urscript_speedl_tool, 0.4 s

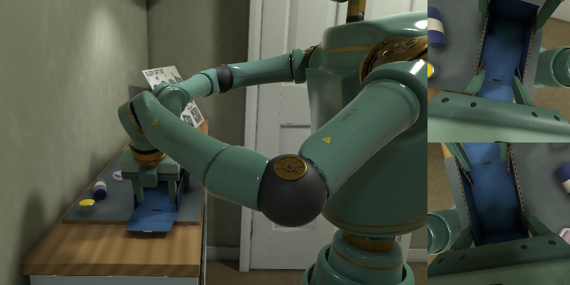R -115 322 800, -1 92 -38, -100 0 2, 95. L -118 307 680, 1 91 42, 100 1 -3, 58. Base. Camera 349, 0 26 96, 100 -1 0

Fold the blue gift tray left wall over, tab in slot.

speedl(in_tool([0.000, 0.000, 0.000, 0.00, 0.00, 0.00]), a=5) # right
rq_move(49) # right
speedl(in_tool([0.000, 0.001, 0.000, -0.01, 0.01, 0.00]), a=5) # left
rq_move(114) # left
set_base([0.000, 0.000, 0.000])
